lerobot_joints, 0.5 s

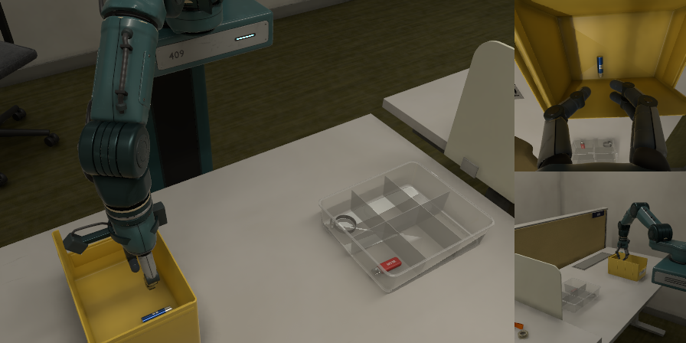R joints 6 31 61 72 0 47 143, 527 -265 124, -1 1 -100, -100 1 1, 24, tips 0 -20 123, 10 19 123, -10 19 123. Torso joints 685. Camera 1018 -356 707, -67 38 -64, 50 87 -1
{"j1.pos": 6.4, "j2.pos": 31.2, "j3.pos": 61.3, "j4.pos": 71.5, "j5.pos": 0.2, "j6.pos": 47.5, "j7.pos": 143.1, "grip.pos": 23, "thumb_x.pos": 0.0, "thumb_y.pos": -19.7, "thumb_z.pos": 122.8, "index_x.pos": 9.7, "index_y.pos": 19.1, "index_z.pos": 123.1, "middle_x.pos": -9.7, "middle_y.pos": 19.2, "middle_z.pos": 123.4, "t1.pos": 684.9}

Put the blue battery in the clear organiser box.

{"j1.pos": 6.9, "j2.pos": 30.5, "j3.pos": 67.4, "j4.pos": 69.8, "j5.pos": 0.3, "j6.pos": 42.5, "j7.pos": 143.1, "grip.pos": 23, "thumb_x.pos": 0.0, "thumb_y.pos": -19.8, "thumb_z.pos": 122.7, "index_x.pos": 9.7, "index_y.pos": 18.9, "index_z.pos": 123.8, "middle_x.pos": -9.7, "middle_y.pos": 19.7, "middle_z.pos": 123.3, "t1.pos": 685.0}
